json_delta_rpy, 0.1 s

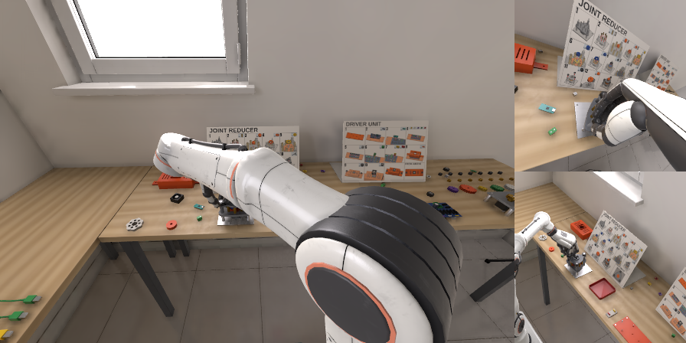R 553 262 113, 1 2 -100, 81 -59 0, 14, tips 22 50 176, 34 85 178, 9 85 177, -14 59 80, -31 59 73. Base. Camera 30 153 586, 83 -4 -56, -5 -100 0

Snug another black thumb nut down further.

{"arm": {"rotation": {"roll": 0.1, "pitch": 0.1, "yaw": -2.0}, "grip": 0.00}}
